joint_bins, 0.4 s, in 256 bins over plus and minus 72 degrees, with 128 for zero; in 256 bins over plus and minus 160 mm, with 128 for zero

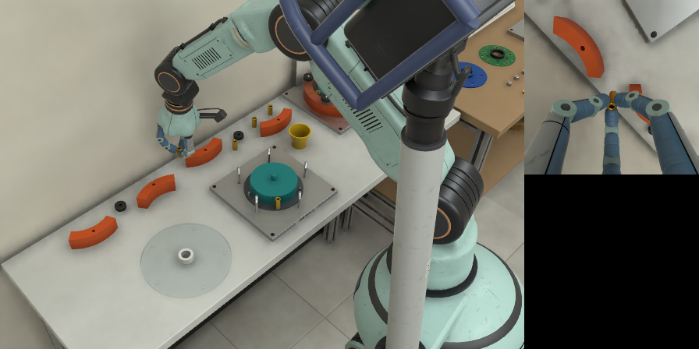R joints -6 34 92 -8 38 -90, 571 38 936, 17 -6 -98, -20 97 -10, 8, tips 0 -11 146, 11 6 146, -11 6 146. Torso joints 288. Base. Camera -211 755 1932, 42 -55 -72, -79 -61 1

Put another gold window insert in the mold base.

127 121 139 121 127 163 0 128 128 128 128 128 128 128 128 128 128 128 128 128
